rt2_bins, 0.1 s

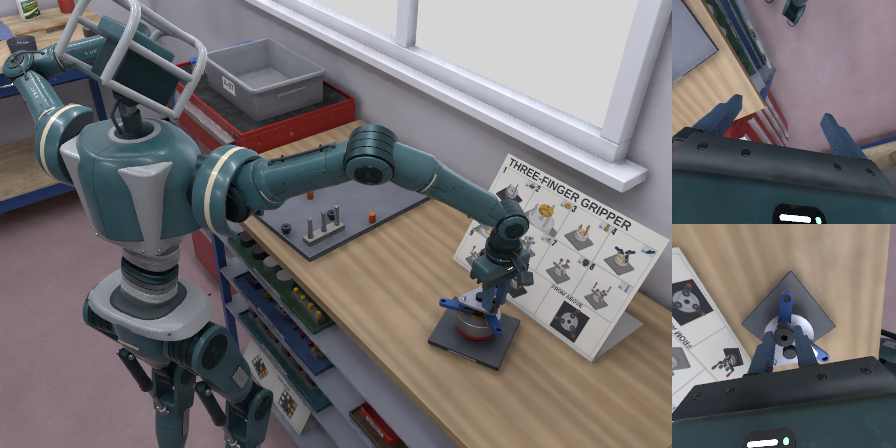R 203 -728 134, 1 -1 -100, -83 55 -1, 27. L 331 249 287, 0 0 -100, -42 91 0, 110. Base. Camera -762 -862 1023, 71 37 -60, 45 -89 -1

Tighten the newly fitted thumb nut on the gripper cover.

0 128 128 128 128 128 128 202 128 128 128 128 128 128 0 128 128 128
